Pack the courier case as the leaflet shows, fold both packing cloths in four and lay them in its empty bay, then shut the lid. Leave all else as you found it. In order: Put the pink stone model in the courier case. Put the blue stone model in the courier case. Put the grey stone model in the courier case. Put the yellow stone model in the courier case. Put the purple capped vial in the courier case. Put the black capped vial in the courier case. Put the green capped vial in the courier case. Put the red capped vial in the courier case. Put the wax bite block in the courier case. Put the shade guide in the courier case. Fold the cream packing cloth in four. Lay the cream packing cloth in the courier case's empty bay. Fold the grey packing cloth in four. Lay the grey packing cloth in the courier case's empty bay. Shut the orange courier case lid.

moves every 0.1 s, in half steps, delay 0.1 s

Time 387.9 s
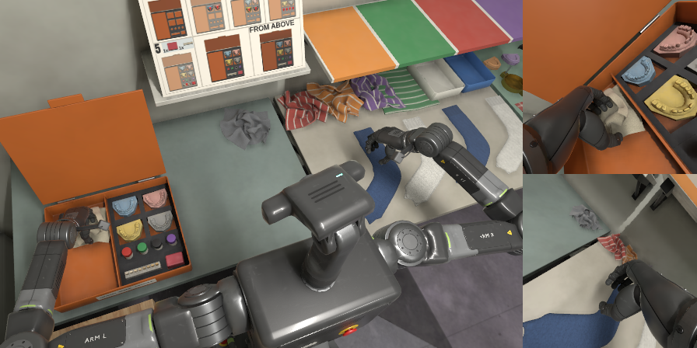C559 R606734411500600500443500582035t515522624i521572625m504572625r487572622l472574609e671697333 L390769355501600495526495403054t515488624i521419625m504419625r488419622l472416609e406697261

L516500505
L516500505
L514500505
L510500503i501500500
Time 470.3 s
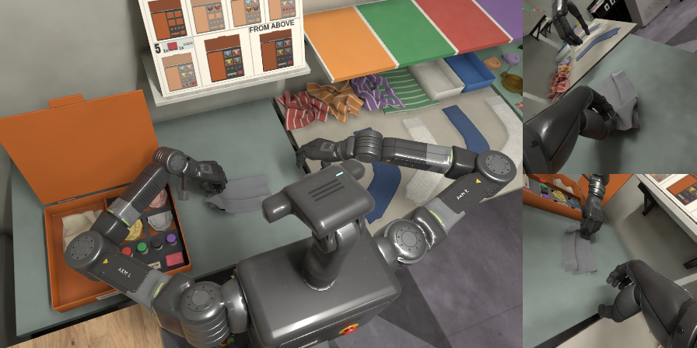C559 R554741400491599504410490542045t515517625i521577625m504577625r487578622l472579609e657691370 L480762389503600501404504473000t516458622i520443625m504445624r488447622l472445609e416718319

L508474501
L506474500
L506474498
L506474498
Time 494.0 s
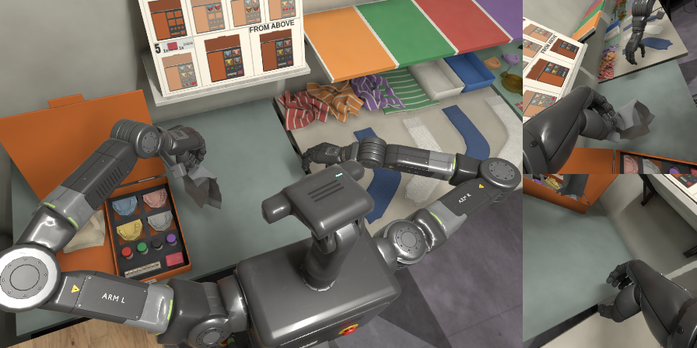C559 R560748402491599505412490546045t515517625i521577625m504577625r487578622l472579609e659693366 L472698375502600502430503428000t516458621i521443624m504446624r488448622l472446609e419645287

R502502500 L558504534502524498500e497524576
R502502500500502500500 L558504534502526498500e499528578
R502502502 L560504534502526498500e507528581
R502502500 L560504534500524500500e513526579
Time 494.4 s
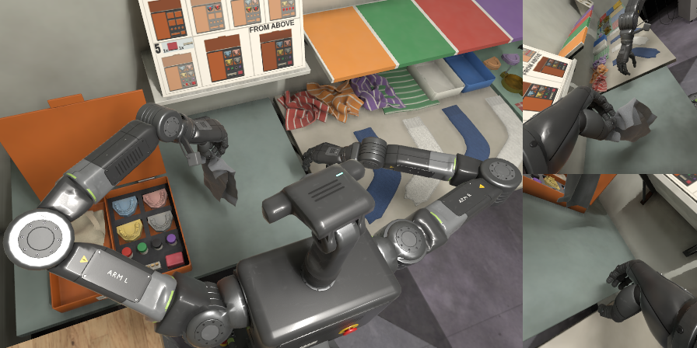C559 R560748403491599505412490547045t515517625i521577625m504577625r487578622l472579609e660693365 L484699382503600502418504443000t516458621i521443624m504446624r488448622l472446609e420648303

R502502500 L558504534500524500500
R502502498 L554506532500520498500
R502502498 L550510527500516498500
R500502498 L541514519502512500500e515530551
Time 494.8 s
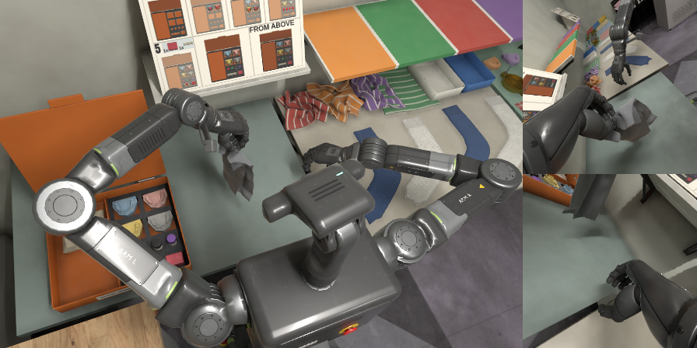C559 R561749403491599505412490547045t515517625i521577625m504577625r487578622l472579609e660693365 L497701390503600501410503456000t516458621i521443624m504446624r488448622l472446609e424652319

R500500500500502500500 L535514510502510500500e494578558
R500500500 L519510509500504498500e482606553
R500500498 L504502506500498498500e488578533
Le495532512
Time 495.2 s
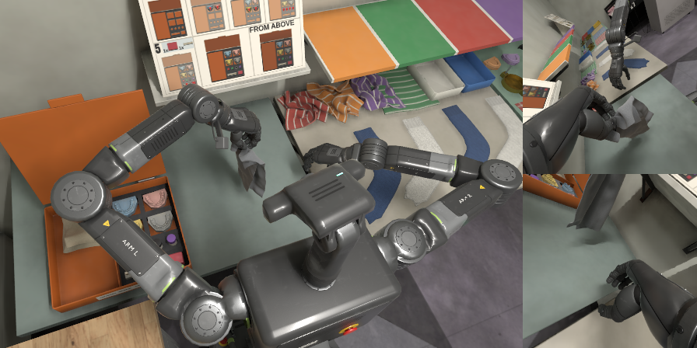C559 R562750403491599505413490548045t515517625i521577625m504577625r487578622l472579609e660693364 L503704393504600501408504461000t516458621i521443624m504446624r488448622l472446609e424665331

hold
R502500498 L500500496
hold
hold
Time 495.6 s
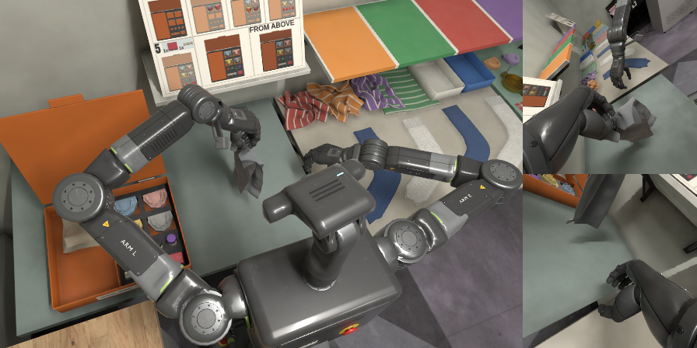C559 R562750403491599505413490548045t515517625i521577625m504577625r487578622l472579609e660693364 L503703393503600502408504460000t516458621i521443624m504446624r488448622l472446609e424669332

hold
hold
hold
hold
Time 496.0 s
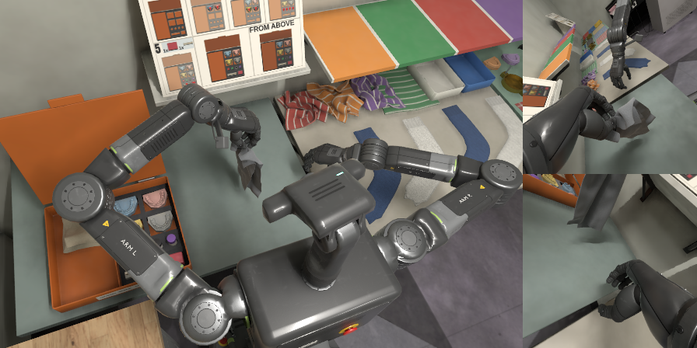C559 R562750403491599505413490548045t515517625i521577625m504577625r487578622l472579609e660693364 L503703393504600502408504461000t516458621i521443624m504446624r488448622l472446609e424669332

hold
hold
hold
hold
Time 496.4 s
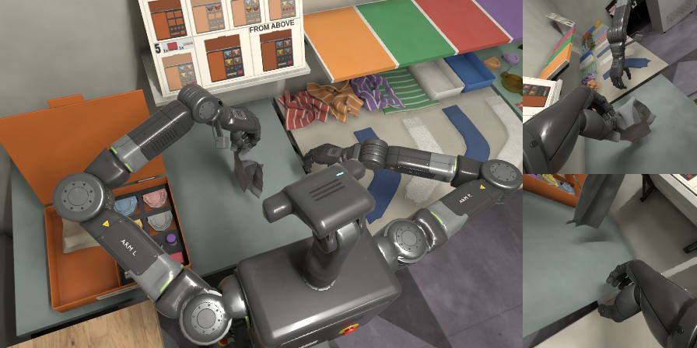C559 R562750403491599505413490548045t515517625i521577625m504577625r487578622l472579609e660693364 L503703393504600502408504461000t516458621i521443624m504446624r488448622l472446609e424669332

hold
hold
hold
hold
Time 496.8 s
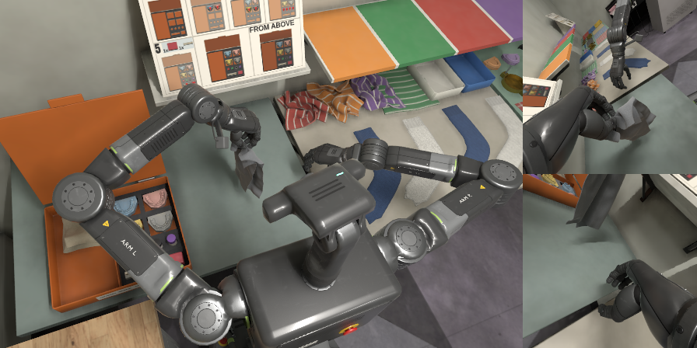C559 R562750403491599505413490548045t515517625i521577625m504577625r487578622l472579609e660693364 L503703393504600502408504461000t516458621i521443624m504446624r488448622l472446609e424669332

hold
hold
hold
hold
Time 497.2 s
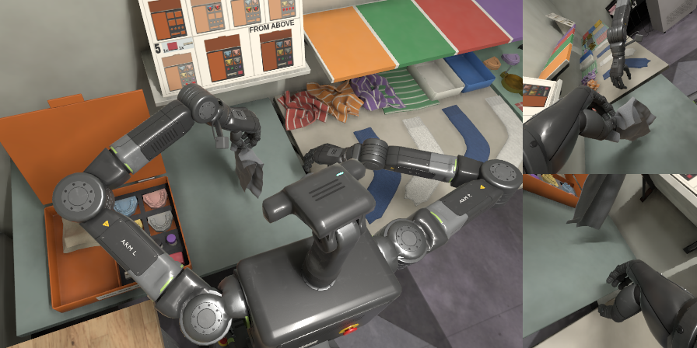C559 R562750403491599505413490548045t515517625i521577625m504577625r487578622l472579609e660693364 L503703393504600502408504461000t516458621i521443624m504446624r488448622l472446609e424669332

hold
hold
hold
hold
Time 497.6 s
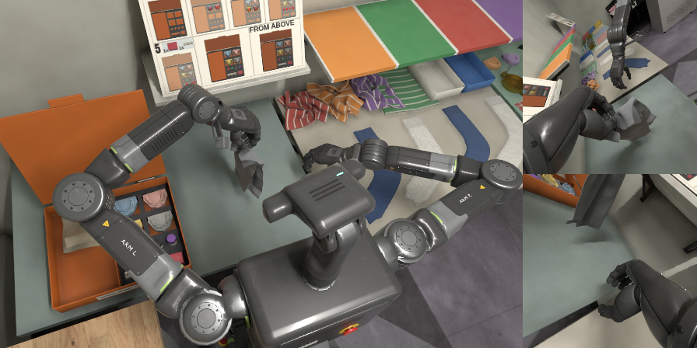C559 R562750403491599505413490548045t515517625i521577625m504577625r487578622l472579609e660693364 L503703393504600502408504461000t516458621i521443624m504446624r488448622l472446609e424669332

hold
L479488485500496500500e488480473
L458476469500492500500e478462446
L449470460502492500500e474458434
L449470460502492500500e476462432
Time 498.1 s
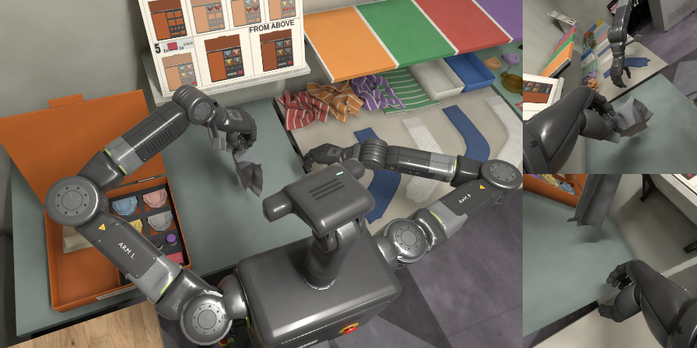C559 R562751403491599505413490548045t515517625i521577625m504577625r487578622l472579609e660693364 L499702391503600501409504458000t516458621i521443624m504446624r488448622l472446609e421665327

L451474461500490500500e478476438
L453476461500490500500
L453478461500490500500
R498498498 L451478461498490500500
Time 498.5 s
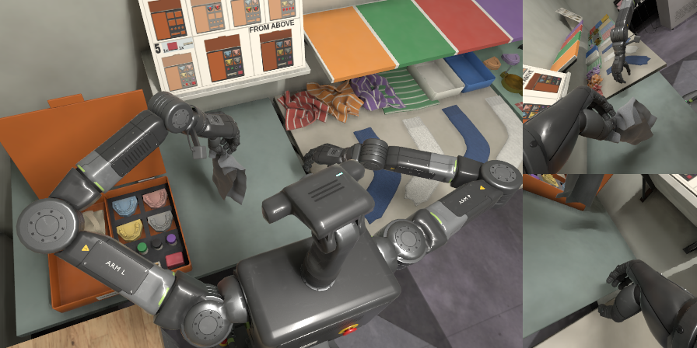C559 R562750403491599505413490548045t515517625i521577625m504577625r487578622l472579609e660693364 L489696382503600503412504452000t516458621i521443624m504446624r488448622l472446609e416660313

L451482461498490500500
L453486459500488500500
L455488457500486500500
L455488455498486502500
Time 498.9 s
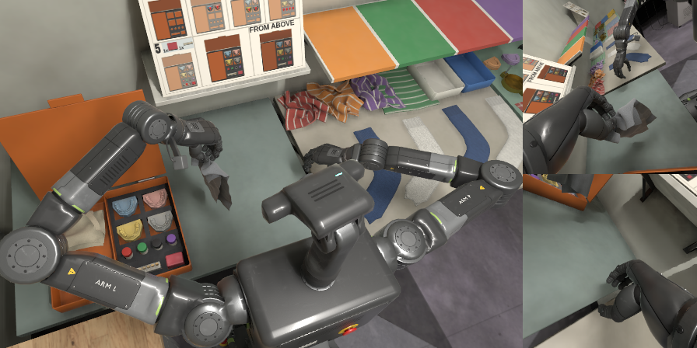C559 R562750403491599505413490548045t515517625i521577625m504577625r487578622l472579609e660693364 L478693374503600503417505445000t516458621i521443624m504446624r488448622l472446609e411662301

L453488455500488502500
L451490455500488500500
L453490457498488500500
L457488459498488500500
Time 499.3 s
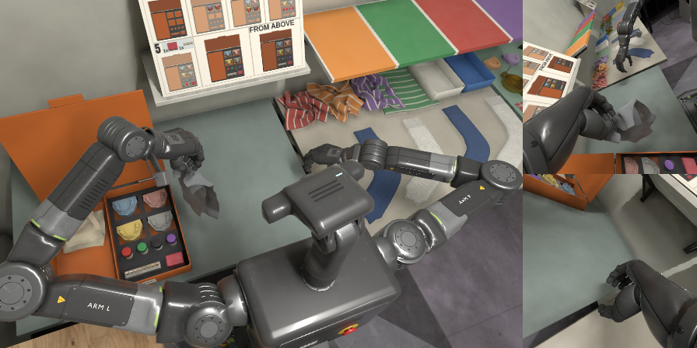C559 R562750403491599505413490548045t515517625i521577625m504577625r487578622l472579609e660693364 L469690364503600503422504437000t516458621i521443624m504446624r488448622l472446609e408666287

L474490474500492500500
hold
hold
hold
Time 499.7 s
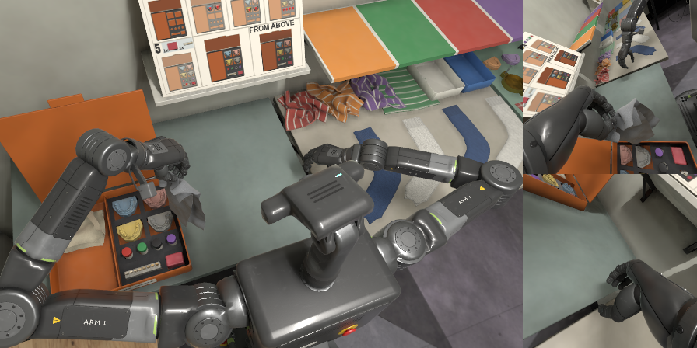C559 R562750403491599505413490548045t515517625i521577625m504577625r487578622l472579609e660693364 L463689358503600503426505432000t516458621i521443624m504446624r488448622l472446609e407670280

hold
hold
hold
hold
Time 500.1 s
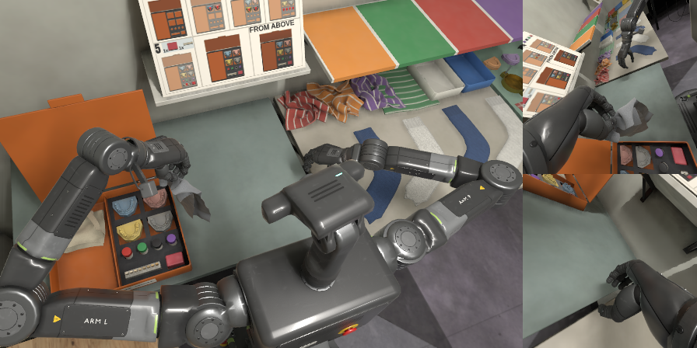C559 R562750403491599505413490548045t515517625i521577625m504577625r487578622l472579609e660693364 L463689359503600503426504432000t516458621i521443624m504446624r488448622l472446609e407669281

hold
hold
hold
hold
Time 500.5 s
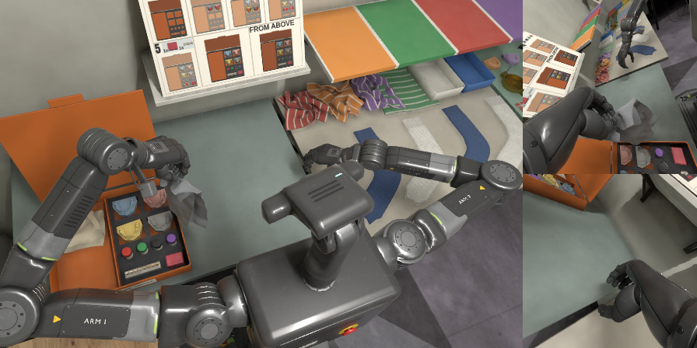C559 R562750403491599505413490548045t515517625i521577625m504577625r487578622l472579609e660693364 L463689359503600503426504432000t516458621i521443624m504446624r488448622l472446609e407669281

hold
hold
hold
hold
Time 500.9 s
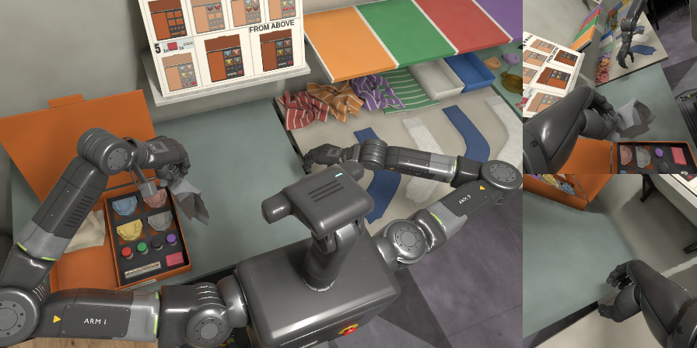C559 R562750403491599505413490548045t515517625i521577625m504577625r487578622l472579609e660693364 L463689359503600503426504432000t516458621i521443624m504446624r488448622l472446609e407669281

hold
hold
hold
hold
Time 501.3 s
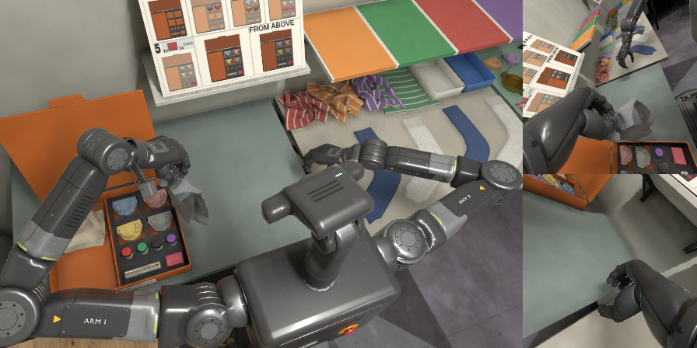C559 R562750403491599505413490548045t515517625i521577625m504577625r487578622l472579609e660693364 L463689359503600503426504432000t516458621i521443624m504446624r488448622l472446609e407669281

hold
hold
hold
hold
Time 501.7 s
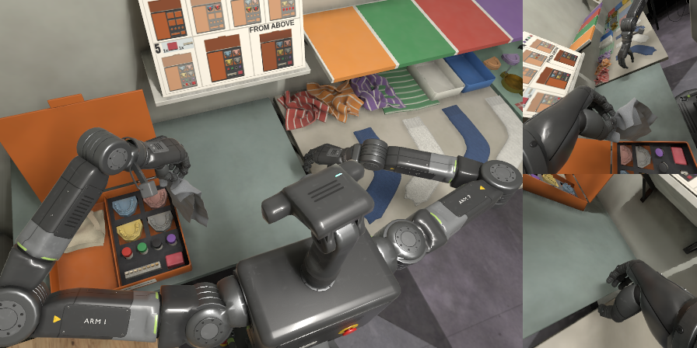C559 R562750403491599505413490548045t515517625i521577625m504577625r487578622l472579609e660693364 L463689359503600503426504432000t516458621i521443624m504446624r488448622l472446609e407669281

hold
hold
hold
hold
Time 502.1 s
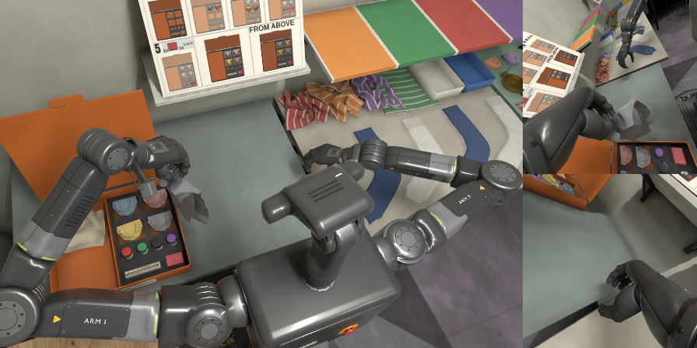C559 R562750403491599505413490548045t515517625i521577625m504577625r487578622l472579609e660693364 L463689359503600503426504432000t516458621i521443624m504446624r488448622l472446609e407669281

hold
hold
hold
hold
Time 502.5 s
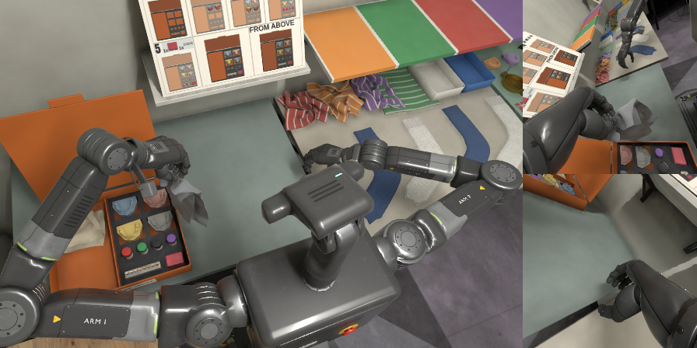C559 R562750403491599505413490548045t515517625i521577625m504577625r487578622l472579609e660693364 L463689359503600503426504432000t516458621i521443624m504446624r488448622l472446609e407669281

L491502481
L484506463
L479506453
L479504455
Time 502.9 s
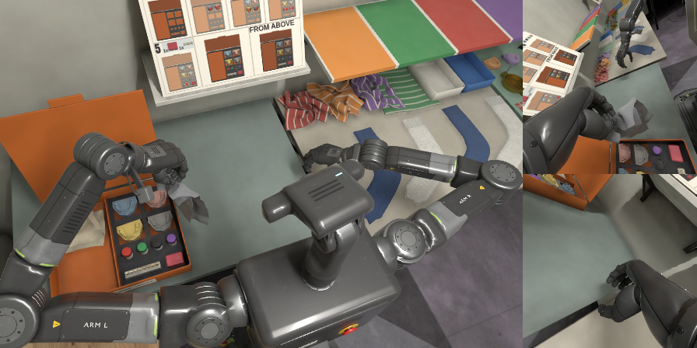C559 R562750403491599505413490548045t515517625i521577625m504577625r487578622l472579609e660693364 L461690355503600503426504432000t516458621i521443624m504446624r488448622l472446609e406672277

L481504457
L485504459
L485506459
L485506459
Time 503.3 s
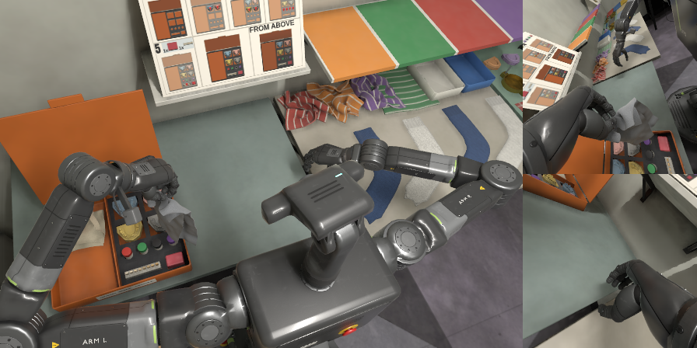C559 R562750403491599505413490548045t515517625i521577625m504577625r487578622l472579609e660693364 L457691346503600504426505432000t516458621i521443624m504446624r488448622l472446609e406679269

L485508459
L483508459
L483508461
L484508463
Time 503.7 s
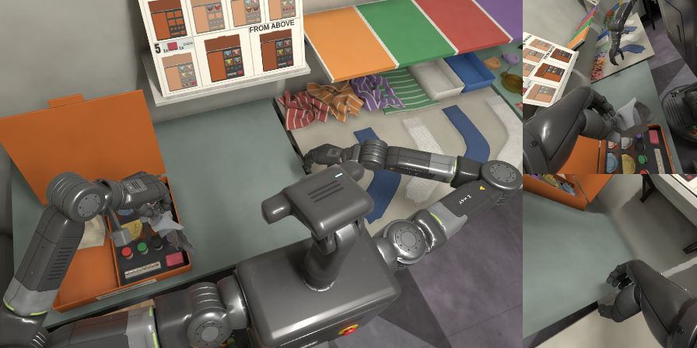C559 R562750403491599505413490548045t515517625i521577625m504577625r487578622l472579609e660693364 L454693336503600504426505432000t516458621i521443624m504446624r488448622l472446609e406686262

L489504477
hold
hold
hold
